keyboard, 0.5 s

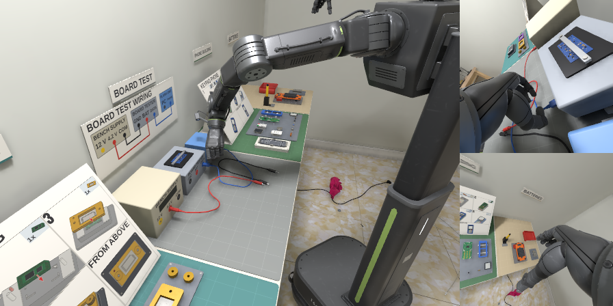R 407 77 1333, 0 100 0, -46 0 89, 81, tips 13 -10 103, 18 89 104, 3 89 105, -11 90 102, -24 88 86. L -69 527 819, 0 100 0, 10 0 100, 14, tips 14 -21 90, 14 -58 92, 5 -36 62, -9 -34 55, -18 -33 50. Base. Camera 596, 0 52 85, 100 1 0

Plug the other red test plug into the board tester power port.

L> d16 r9 s5 q17
